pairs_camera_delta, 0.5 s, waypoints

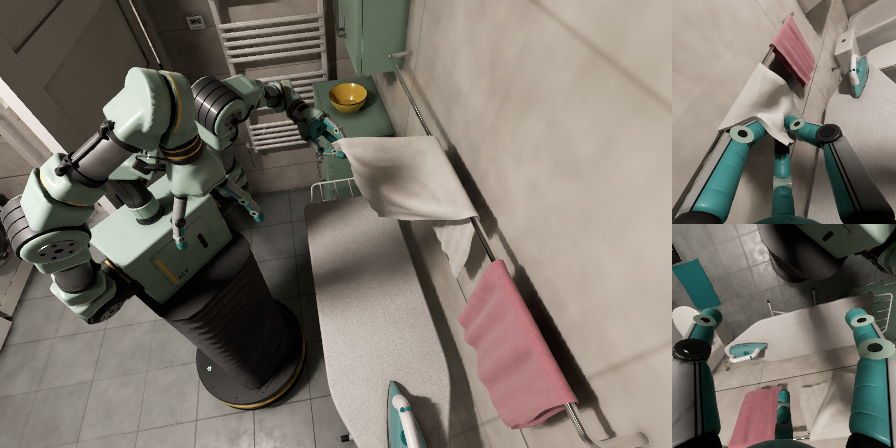R -225 -20 643, 4 60 80, 58 -66 47, 142, tips 0 -82 147, 71 41 147, -71 41 147. L 18 -186 878, 70 68 -22, -71 66 -23, 0, tips 0 8 147, 6 -6 148, -5 -6 148. Camera 2005, -4 -60 -80

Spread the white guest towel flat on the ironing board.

R: position x=+0 y=+0 z=+0 rotation rx=+0.0 ry=+0.1 rz=-0.1 | L: position x=+0 y=+0 z=+0 grip=+40 thumb thumb_x=+0 thumb_y=-29 thumb_z=-20 index index_x=-33 index_y=+21 index_z=-31 middle middle_x=+33 middle_y=+22 middle_z=-31
